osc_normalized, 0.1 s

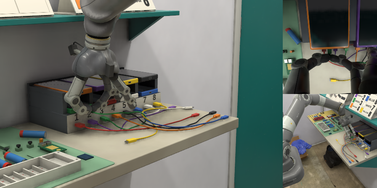R 698 369 58, 24 -4 -97, -3 -100 3, 0, tips 0 -12 159, 30 116 164, 0 9 161, -30 116 164. Camera -205 1060 352, 70 -68 -22, -70 -72 -1

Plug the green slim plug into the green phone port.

[-0.014, -0.001, 0.008, 0.000, 0.000, 0.000, 0.94, 0.000, -0.019, 0.000, 0.000, 0.022, -0.017, 0.000, 0.025, 0.003, 0.000, 0.018, -0.017]
